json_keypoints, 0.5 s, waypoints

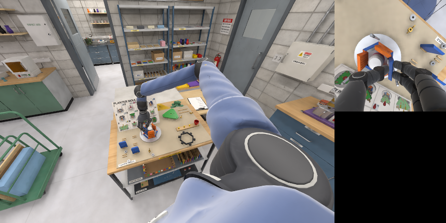R 740 -351 1003, 0 5 -100, -13 99 5, 5, tips 0 -13 176, 15 15 178, -15 14 178. Base. Camera 122 -65 1755, 57 -50 -65, -66 -75 0
{"arm": {"points": [740.1, -357.2, 1123.2, 741.2, -363.4, 1002.7, 738.1, -338.9, 1003.9], "thumb": [0.0, -12.6, 176.3], "index": [15.2, 14.7, 177.7], "middle": [-15.2, 14.3, 178.0]}, "base": [0.0, 0.0, 0.000]}

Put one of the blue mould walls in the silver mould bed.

{"arm": {"points": [739.0, -360.4, 1087.9, 740.5, -364.0, 967.5, 738.0, -344.2, 968.6], "thumb": [0.0, -0.2, 170.3], "index": [15.2, 4.0, 173.7], "middle": [-15.2, 4.1, 173.7]}}
